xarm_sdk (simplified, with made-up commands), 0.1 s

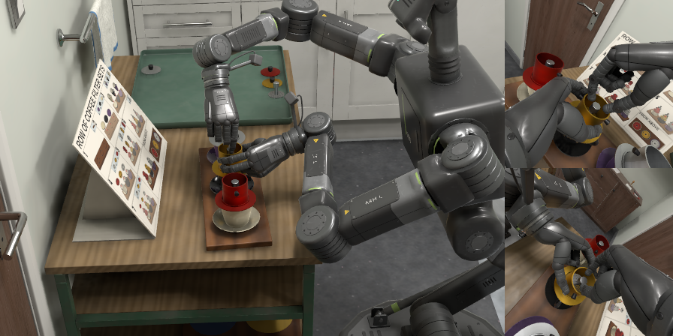R 512 -134 155, 0 0 -100, -12 99 0, 8, tips 14 31 124, 16 64 125, 7 43 74, -10 40 66, -21 39 60. L 511 -132 118, 75 -51 -41, -56 -83 0, 50, tips 15 -13 125, 24 -78 126, 6 -79 125, -10 -43 56, -22 -42 51. Base. Camera 564 1388 1099, -6 -83 -56, -100 8 -2
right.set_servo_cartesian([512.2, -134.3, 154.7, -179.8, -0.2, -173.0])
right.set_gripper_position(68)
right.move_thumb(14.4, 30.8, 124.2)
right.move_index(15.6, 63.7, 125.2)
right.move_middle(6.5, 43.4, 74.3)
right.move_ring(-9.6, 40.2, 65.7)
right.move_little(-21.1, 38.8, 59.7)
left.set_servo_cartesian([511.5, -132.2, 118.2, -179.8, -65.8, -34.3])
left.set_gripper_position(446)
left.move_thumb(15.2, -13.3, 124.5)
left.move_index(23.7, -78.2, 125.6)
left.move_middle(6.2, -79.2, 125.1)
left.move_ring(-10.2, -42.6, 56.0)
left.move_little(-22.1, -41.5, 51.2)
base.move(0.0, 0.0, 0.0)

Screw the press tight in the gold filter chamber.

right.set_servo_cartesian([512.7, -134.7, 155.4, -179.9, -0.2, -143.5])
right.set_gripper_position(69)
right.move_thumb(14.5, 30.7, 124.2)
right.move_index(15.6, 63.5, 125.2)
right.move_middle(6.5, 43.5, 74.4)
right.move_ring(-9.8, 40.5, 64.8)
right.move_little(-20.9, 38.8, 59.7)
left.set_servo_cartesian([511.5, -132.5, 117.7, -180.0, -65.8, -34.2])
left.set_gripper_position(317)
left.move_thumb(16.8, -43.7, 117.7)
left.move_index(22.2, -63.6, 123.4)
left.move_middle(6.1, -65.1, 121.9)
left.move_ring(-10.7, -42.1, 56.4)
left.move_little(-21.4, -41.7, 51.8)
base.move(0.0, -0.2, 0.0)
